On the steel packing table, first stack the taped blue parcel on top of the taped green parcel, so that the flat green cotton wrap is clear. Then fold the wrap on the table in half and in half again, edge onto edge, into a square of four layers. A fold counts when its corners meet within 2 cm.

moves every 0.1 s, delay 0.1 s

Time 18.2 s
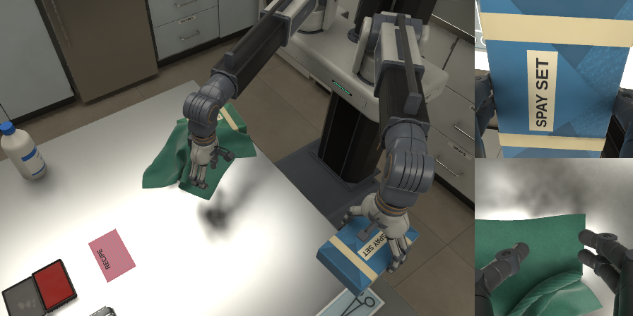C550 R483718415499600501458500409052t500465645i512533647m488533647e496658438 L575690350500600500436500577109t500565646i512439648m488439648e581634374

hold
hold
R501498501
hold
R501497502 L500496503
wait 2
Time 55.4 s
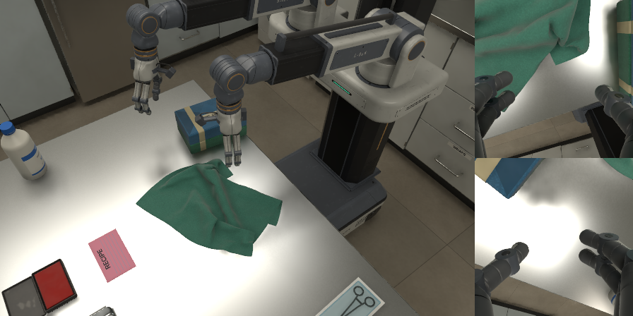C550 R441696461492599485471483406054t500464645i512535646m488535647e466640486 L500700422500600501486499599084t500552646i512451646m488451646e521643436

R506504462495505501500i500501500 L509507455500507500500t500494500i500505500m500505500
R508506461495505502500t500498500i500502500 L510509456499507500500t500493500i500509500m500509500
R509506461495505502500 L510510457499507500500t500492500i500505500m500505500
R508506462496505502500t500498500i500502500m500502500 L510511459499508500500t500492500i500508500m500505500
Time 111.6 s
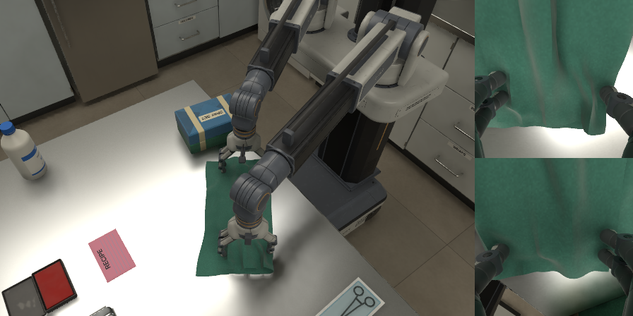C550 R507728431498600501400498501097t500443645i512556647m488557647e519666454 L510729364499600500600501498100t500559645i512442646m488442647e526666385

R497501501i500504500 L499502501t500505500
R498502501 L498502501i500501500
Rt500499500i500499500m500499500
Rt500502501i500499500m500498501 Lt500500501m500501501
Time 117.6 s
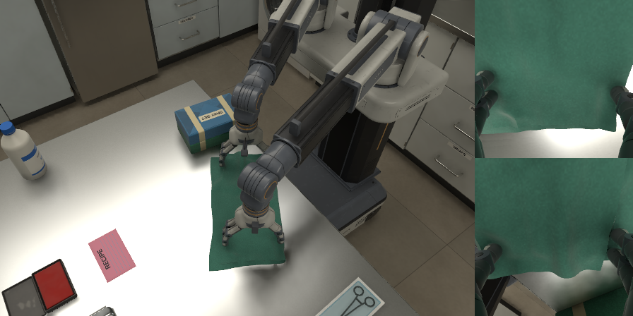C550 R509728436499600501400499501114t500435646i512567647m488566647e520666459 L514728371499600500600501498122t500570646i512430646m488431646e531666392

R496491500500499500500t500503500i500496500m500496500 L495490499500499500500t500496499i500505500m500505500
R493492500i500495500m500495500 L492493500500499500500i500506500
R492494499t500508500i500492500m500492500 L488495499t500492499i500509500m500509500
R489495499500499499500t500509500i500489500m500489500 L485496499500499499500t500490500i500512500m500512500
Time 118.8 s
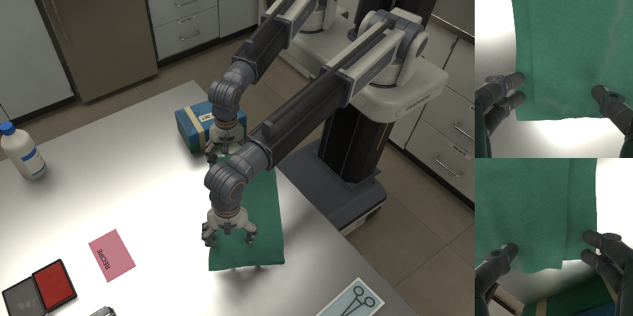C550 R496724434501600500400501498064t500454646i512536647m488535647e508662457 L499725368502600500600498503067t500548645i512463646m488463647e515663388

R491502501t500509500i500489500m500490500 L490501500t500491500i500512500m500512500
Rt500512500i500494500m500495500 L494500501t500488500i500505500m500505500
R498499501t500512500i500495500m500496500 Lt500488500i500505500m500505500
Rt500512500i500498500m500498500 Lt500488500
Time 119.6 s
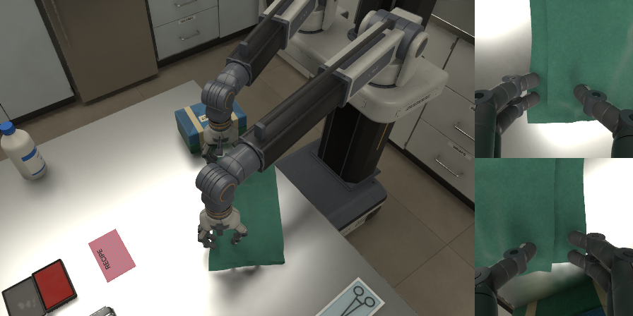C550 R493725434501600500400501498031t500474646i512522646m488522646e505663456 L495725368502600500600498503033t500529645i512479646m488479646e511664387

R501501500 L501500500t500499500i500498500m500498500
R500505500 L500503500t500497499i500502499m500502499
R500507500 L500505500t500499501i500498501m500498501
R500506500 L500503501
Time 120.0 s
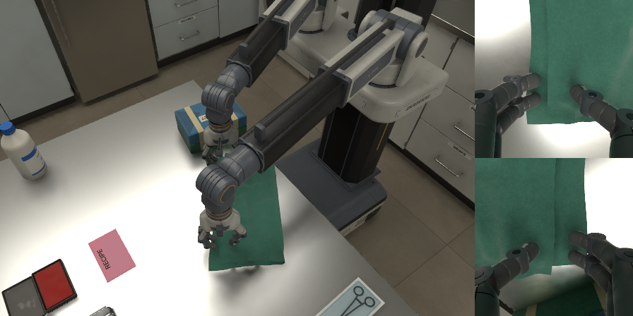C550 R493726434501600500400501498030t500476646i512523646m488523647e505664456 L495726368502600500600498503029t500525645i512479646m488479646e511664387

R501503500 L501501501
Lm500499500
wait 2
R501499502
R501500502 L500500501
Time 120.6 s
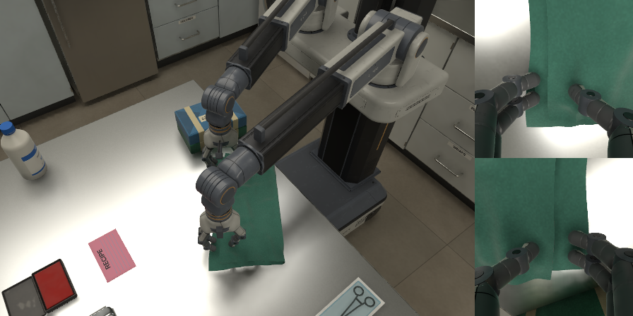C550 R493728434501600500400501498030t500476646i512523646m488523647e505666456 L495728368502600500600498503029t500524646i512478647m488477647e511665387

hold
R500501501 L501501501
L501501501
Rm500501500 L501501501
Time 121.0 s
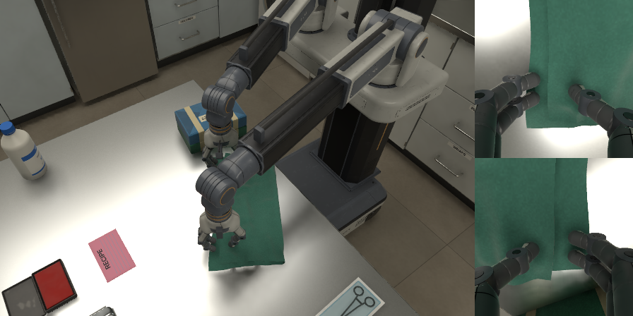C550 R493728434501600500400501498030t500476646i512523646m488522647e505666456 L495728368502600500600498503030t500524646i512478647m488477647e511666387

Li500499500
L501501501
Lt500500499m500499500
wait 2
Rm500502501
Ri500501501 L500500501
hold
Lt500500501
Lm500499501
hold
Li500499500
hold
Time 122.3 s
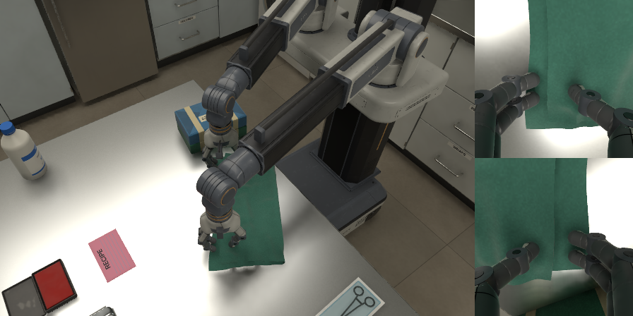C550 R493728434501600500400501498030t500476645i512523647m488523647e505666456 L495728368501600500600498503030t500524646i512477646m488477647e511666387

R501501501t500498500i500503501m500504501 Lt500503500i500497501m500497501
R502501501t500497500 L501501501i500496501m500496501
Rt500495500i500506500m500507500 L502501501t500505499i500494500m500494500
R503501501500500500500i500506500 L503501501i500494500m500493500
R503501501t500497500i500507500m500507500 L503501501t500503500i500493500m500493500
R503500501t500497500i500507500m500507500 L503500501i500493501m500493501
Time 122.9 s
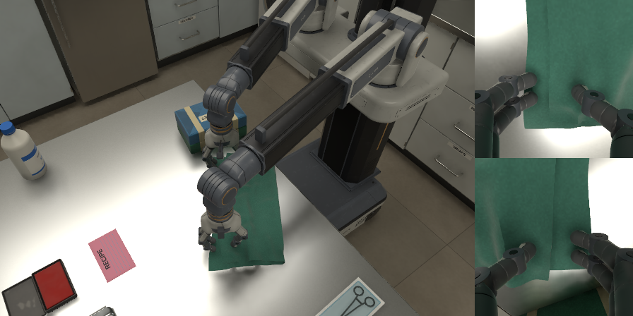C550 R493728434501600500400501497037t500472645i512526646m488527646e505666456 L496728368501600500600499503037t500528645i512474646m488474646e512666387

R503500500t500495500i500508500m500508500 L503500501t500504501i500492501m500492501
R503501500 L503501501t500503500m500492500
R503501501t500494500i500507500m500507500 L502501501t500504500i500493500m500492500
R502500501500500500500t500495500 L502501501500500500500t500503500i500494500m500493500
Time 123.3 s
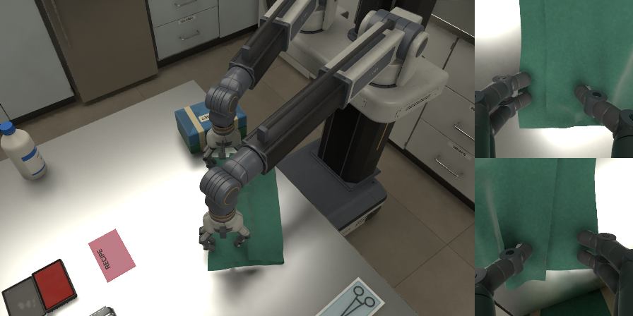C550 R495728434501600500400501497048t500468645i512533646m488533646e506666456 L497728368501600500600499503047t500531646i512468647m488468647e513666387

R502500501t500493500i500507500m500506500 L502500501t500504500i500493500m500494500
R503501501m500505501 L503500501
Rt500496500i500504501 L502501501
R502500501t500503500i500499501m500499501 Li500498500m500499501
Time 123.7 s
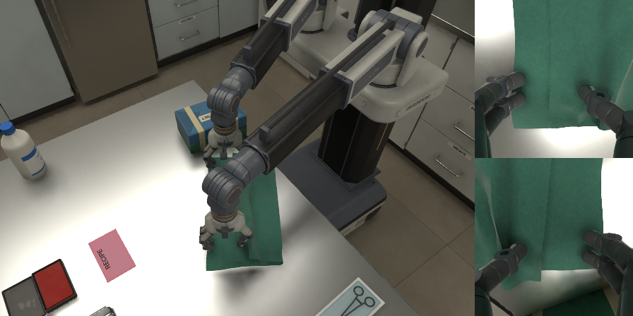C550 R496728434500600500400500497059t500462645i512538646m488538646e507666456 L498728368501600500600499503056t500535645i512462646m488461646e514666387

R501500501500500500500t500509499i500493500m500494500 Lt500497499i500501500m500501500
R500501501t500514498i500489499m500490499 L500500501t500493499i500505500m500505500
Rt500513498i500489499m500489499 Lt500490499i500508500m500508500
Ri500492499 Lt500493499
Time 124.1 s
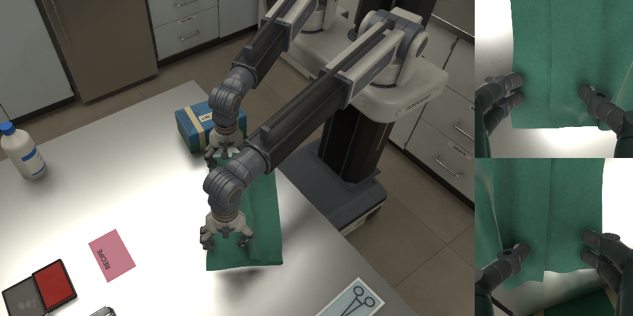C550 R496728434500600500400500497049t500469645i512534646m488535646e508666456 L498728368501600500600499503054t500533645i512462646m488461646e514666387

Rt500504500i500495500m500495500
Rt500501501m500497500 Lt500498500i500504500m500504500
Rt500499501
Rt500499501m500499501 Lt500500501i500501500m500501500
Li500501500m500501500
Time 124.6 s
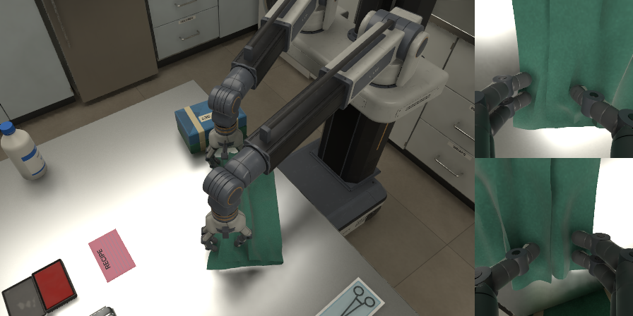C550 R496728434500600500400500497033t500476644i512526646m488526646e508666456 L498728368501600500600499503039t500526645i512470646m488469646e514666387

R501500501t500498501i500500501
Ri500501501m500501501 L501500501
R502500501t500494501i500504501m500504501 L502500501t500504500i500498500m500498500
Rt500492501i500505501m500505501 L503500501t500508501i500496501m500496501
R503501501t500485500i500512500m500512500 Lt500514501i500491501m500492501
Rt500493500i500506500m500506500 L502500501t500508500i500495500m500496500
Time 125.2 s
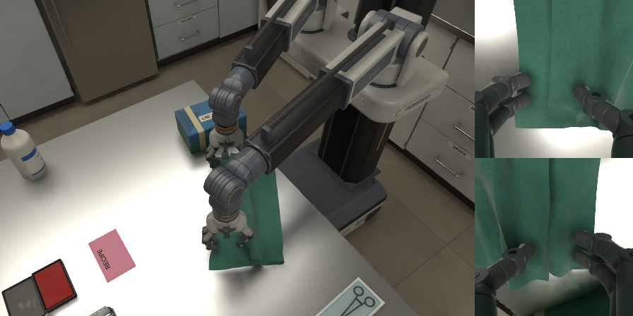C550 R496728434500600500400500497041t500471645i512529647m488528647e508666456 L499728368501600500600499503046t500531645i512468646m488467646e515666387

R502501501t500487500i500513500m500513500 L502501501t500509500i500490500m500491500
R502501500t500493500i500508500m500509500 L503501501
Rt500487500i500514500m500514500 Lt500506500i500489500m500490500
R502501501m500511500 L502501501500500500500t500505500i500490500m500491500
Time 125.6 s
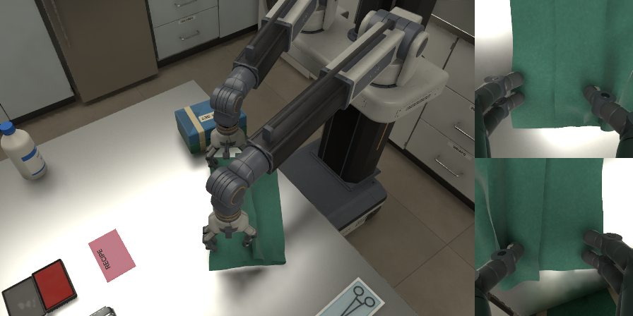C550 R497728434500600500400500497063t500459645i512539646m488539646e509666456 L500728368501600500600499504064t500541646i512460646m488460646e516666387

R502501501t500490500i500512500m500512500 L502501501t500505500i500491500m500491500
R502500501t500491500i500511500m500511500 L502500501t500505500i500491500m500491500
R502500500m500509500 L502500501t500505500
Rt500494499i500508499m500508499 L502500500t500506500i500493500m500493500
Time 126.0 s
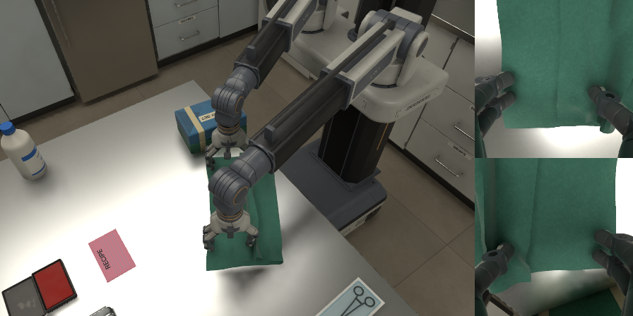C550 R498728434500600500400500497086t500448645i512551646m488551646e510666457 L501728368501600500600499504079t500546646i512450646m488450646e517666388

R502500501i500505499 L503500500t500504500m500496500
R502500501t500496499i500505499m500505499 L503500501t500504500i500495500m500495500
R503500501t500498500i500502500m500503500 Lt500503500i500497500m500497500
Rt500500501 L502500501i500499500m500499500
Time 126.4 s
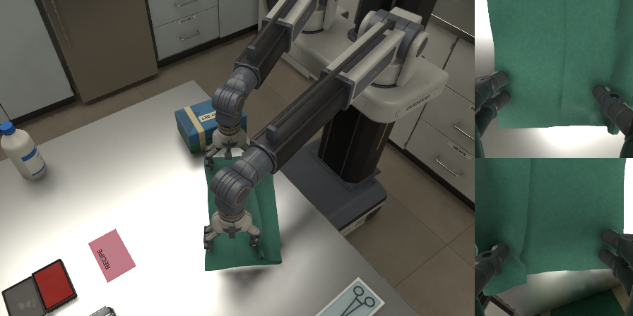C550 R498729434500600500400500497096t500443644i512556645m488557645e510666457 L502728368501600500600499504089t500551646i512445646m488445646e518666388

R501500501t500507501i500495501m500494501 Lt500498500i500501500m500501500
Rt500512501i500490501m500489501 Lt500493500i500505501m500506501
Rt500517500i500486501m500485501 Lt500489500i500509501m500509501
Rt500515500i500488501m500488501 L500501501t500486499i500512501m500512501
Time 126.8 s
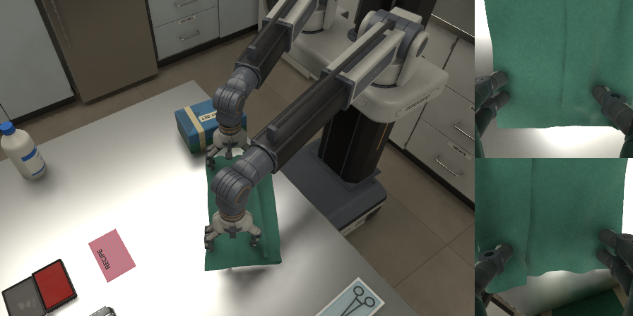C550 R499728434500600500400500497085t500450645i512552646m488552646e510666457 L502728368501600500600499504086t500548646i512445647m488446646e518666388

Rt500509500m500493501
Rt500502500i500497500 Lt500496500i500505500m500505500
Lt500501500
Rt500502500i500495500m500495500 Lt500498500i500506500m500506500
Ri500496500 Lt500498500i500505500m500505500
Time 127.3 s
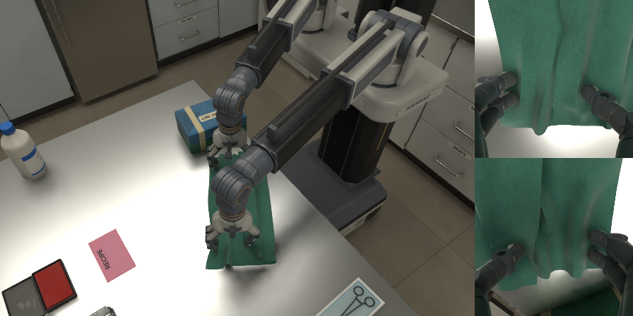C550 R498728434500600500400500497067t500460645i512544647m488544647e510666457 L502728368500600500600500503068t500538645i512454647m488454647e518666388

hold
Ri500497500 Li500504500m500504500
hold
Rm500498500
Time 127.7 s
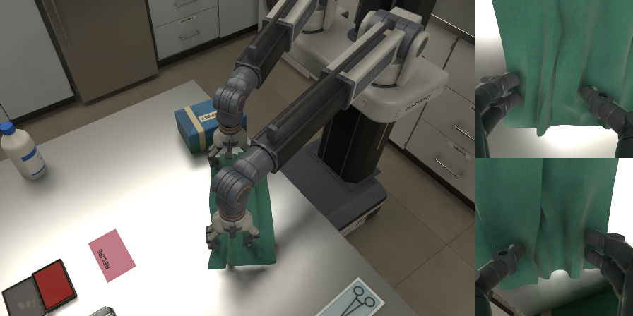C550 R499728434500600500400500497062t500461645i512540646m488541647e510666457 L502728368500600500600500504062t500537645i512458647m488458646e518666388

Lt500499500
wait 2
R502502500 L502501500t500500501i500501500m500501500
R503502501t500499500i500501500m500499500 L503501500500500500500t500502500
R504502501t500491500i500508500m500507500 L504501500t500511500i500494500m500494500
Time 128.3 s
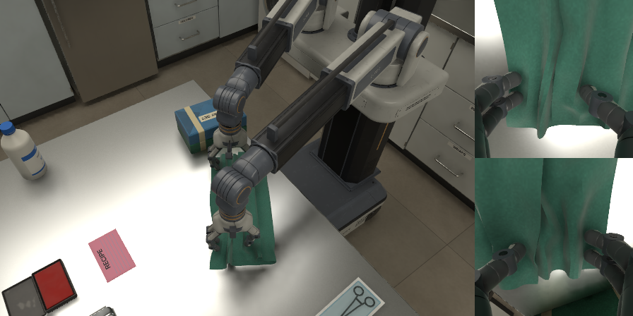C550 R499728434500600500400500497061t500462645i512540646m488540646e510666457 L502728368500600500600500503060t500536646i512459646m488459646e518666388

R504502501t500494500i500503500m500502500 L503501501t500507500i500499500m500499500
R504502501t500486500i500511500m500511500 L503500501t500515500i500491500m500490500
R504502501500500500500t500494500i500505500m500505500 L503500501t500507500i500496500m500496500
R504502501t500486500i500513500m500514500 L504500500t500515499i500487500m500487500
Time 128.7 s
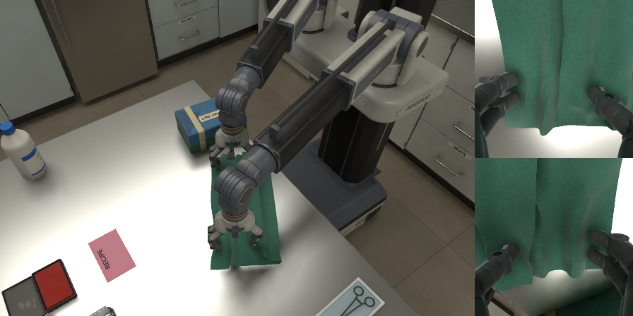C550 R500728434500600500400500497077t500452645i512546646m488546646e512666457 L503728368500600500600500504076t500547646i512454646m488454646e520666388

R504502501t500492500i500508500m500508500 L503501501t500509499i500493500m500492500
R504501501t500484499i500515500m500516500 L503500501t500515499i500485499m500484499
R503501501t500484498i500515499m500515499 L503500501t500508500i500486499m500485499
R502501501t500485498i500514499m500514499 L502500500500500500500t500504501i500487499m500487499
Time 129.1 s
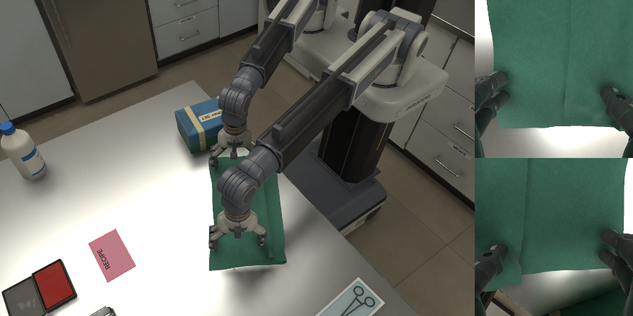C550 R502728434499600500400499497102t500440645i512559647m488559647e513666457 L505729368500600500600500504103t500561645i512442646m488441646e521666388

Lt500499501i500492499
Rt500496499m500504499 Li500499500m500499500
Rt500506501m500502500 Lt500498500i500506501m500506501
Rt500515503i500495502m500494502 Lt500493501i500505502m500505502
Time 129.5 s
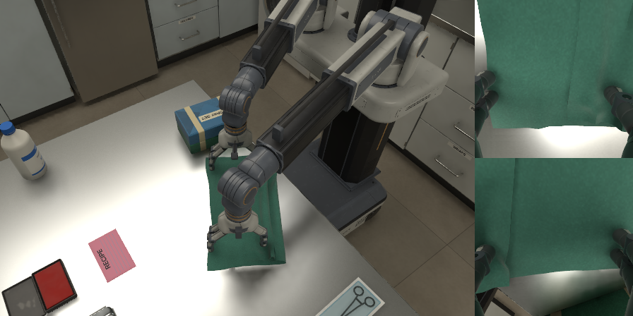C550 R502729434500600500400500497123t500429644i512569646m488569646e514667457 L505729368500600500600500504114t500563645i512433646m488432646e521666388

Rt500520503i500489503m500489503 Lt500488501i500507502m500507502
Rt500523502i500485503m500485503 Lt500484501i500509502m500510502
Lt500485501i500510502m500510502
Rt500512501
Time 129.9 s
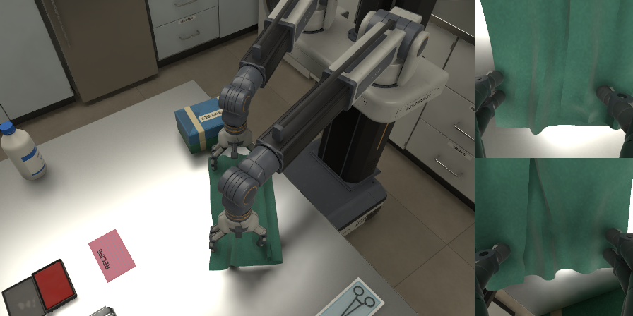C550 R502728434500600500400500497095t500447646i512560648m488560648e513666457 L505728368500600500600500504094t500552646i512441648m488441648e521666388

hold
Rt500502500i500498500m500498500 L500502501t500499500i500502500m500502500
Rt500501500
Lt500502499i500500499m500500499
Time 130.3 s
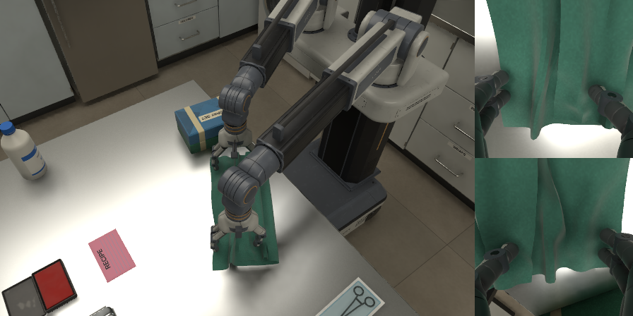C550 R502728434500600500400500497086t500453646i512556648m488557648e513666457 L505728368500600500600500504084t500546646i512445648m488445648e521666388

R500502500t500498499i500500499m500500499 L500501501t500503499
R500500500 L500498501i500499499m500499499
R500497500t500497500i500501499m500501499 L500495500
R500493500t500498500 L499492500t500502500
R500491501t500498500 L499490500t500499500i500501500m500501500
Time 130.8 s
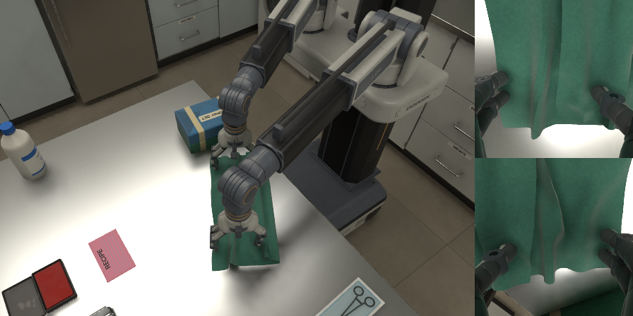C550 R502728434500600500400500497088t500451646i512556647m488557647e513666457 L505728368500600500600500504088t500549645i512444647m488444647e521666388

R498490501t500497500 L497490500t500496500i500504500m500504500
R501501501t500494500 L501501501t500502500i500499499m500499499
Rt500493500m500499500 Lt500501500i500501500m500501500
Lt500498500i500504500m500504500
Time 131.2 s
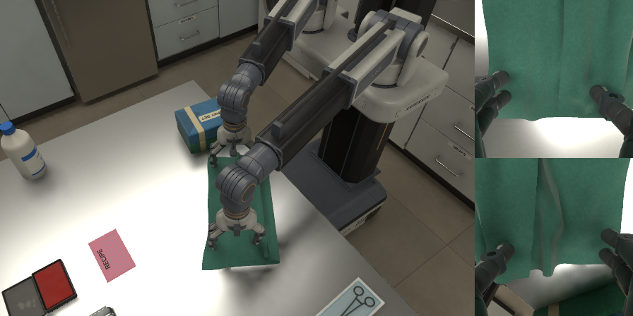C550 R501726434500600500400500497092t500448646i512557647m488557647e513664457 L504726368500600500600500504084t500547646i512446647m488446647e521664388

hold
hold
R500495501t500499500 L500496501t500507500i500499500m500499500
R499492501 L499493502t500508500
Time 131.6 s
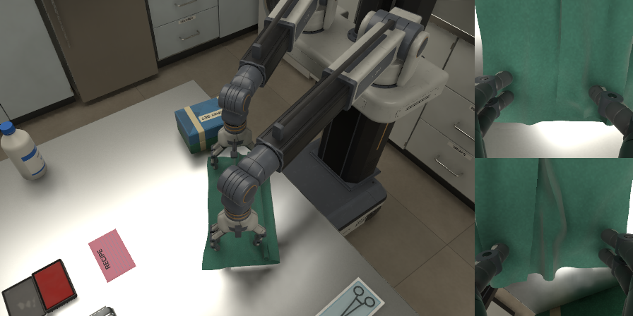C550 R502727434500600500400500497097t500443646i512557647m488557647e513665457 L505727368500600500600500504080t500546646i512449647m488449647e521665388

R498490502 L498491502
R497491503t500505500i500497500m500497500 L497492502t500499500i500503500m500503500
R497493503m500496500 L496494501t500495500i500502500m500502500
R496495503t500508500i500493500m500492500 L494496501
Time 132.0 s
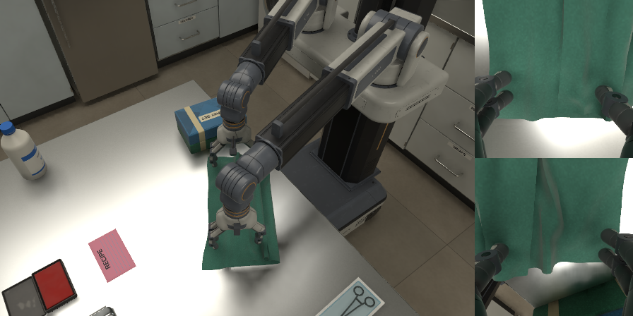C550 R501724434500600500400500497096t500443646i512557647m488556647e513663457 L504724368500600500600500504088t500553646i512448647m488448647e520663388

R493496503t500499500i500500499m500500499 L493497500t500496500i500504500m500504500
R491497503t500503500i500497500m500498500 L492497500t500494500i500508500m500508500
R490498503i500495500m500494500 L491498499t500501500i500501500m500501500
R490499503t500509500i500488500m500488500 L491498499t500496500i500503500m500503500
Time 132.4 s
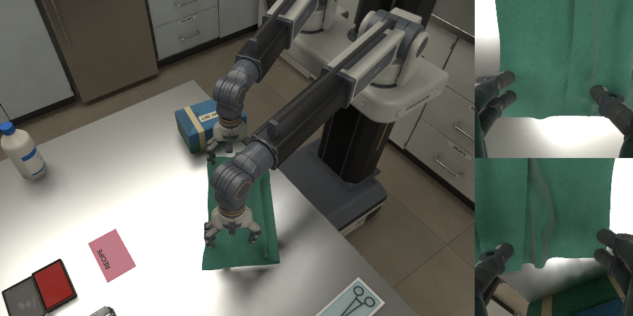C550 R498723435500600500400500497088t500447646i512553647m488552647e510662458 L501724368500600500600500504077t500547646i512453647m488452647e518662388

R490500504t500509500i500488500m500488500 L492500500i500504500m500504500
R492501504t500509500i500488500m500489500 L493500501499501500500t500491500i500510500m500510500
R494502503i500495500m500495500 L494502501t500497500i500504500m500504500
R495504502t500505500i500495500m500496500 L494503500t500498500i500502500m500502500
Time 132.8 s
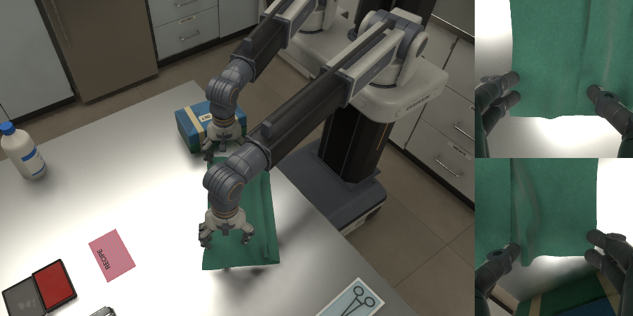C550 R494723436500600500400500497066t500457646i512541647m488540647e507662458 L497724368500600500600500503068t500543646i512458647m488458647e514662387

R496505501 L495504500t500498499i500502499m500502499
R497506501t500501500i500499500 L496504501t500492499i500506499m500506499
R498503501500500500500t500504499i500496499m500495499 Lt500499500i500501500m500501500
Rt500502500i500499500m500499500 Lt500494500i500505500m500505500
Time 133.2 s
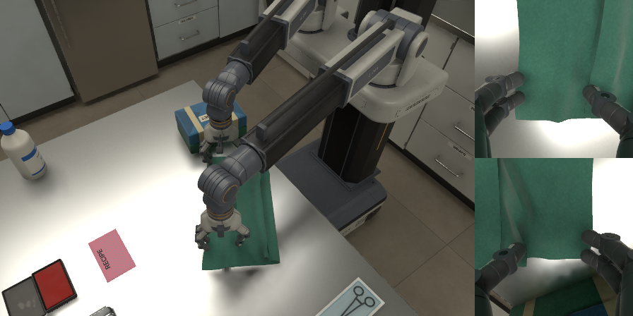C550 R492726436500600500400500497058t500461646i512536647m488536647e505664458 L495726367500600500600500503059t500538645i512462646m488462646e512664387

Rt500504500i500497500m500498500 Lt500502500i500499500m500500501
Rt500501500i500501500m500501500 Lt500501500
Rm500501500 Li500499500m500499500
R501500501t500499500i500501500 L501500501
R501502501 L501503501
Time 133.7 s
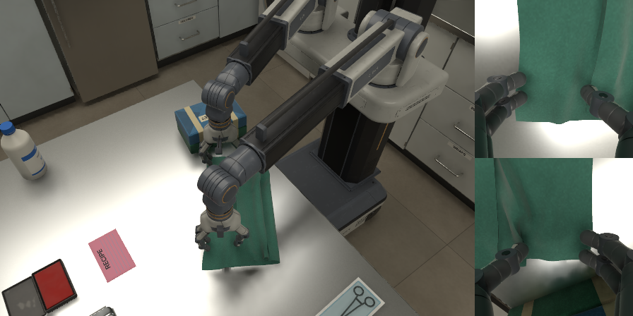C550 R492726436500600500400500497054t500464645i512535646m488535646e505664458 L495726367500600500600500503057t500537645i512463647m488464647e512664387

R501503501 L501504501
hold
hold
R501499501
